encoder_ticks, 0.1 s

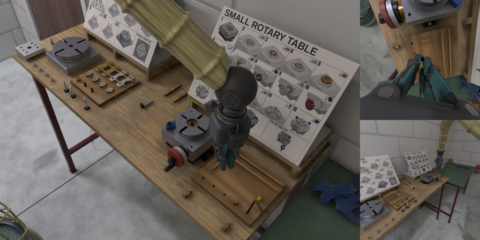R joints 129 11 -47 92 -141 50 -124, 645 -698 989, 0 0 -100, 83 -55 0, 9. Torso joints 655. Base. Camera 181 -946 1650, 53 45 -71, 65 -76 0
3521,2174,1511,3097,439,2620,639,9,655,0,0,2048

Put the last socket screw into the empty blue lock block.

3528,2169,1521,3092,428,2625,574,0,655,0,0,2048
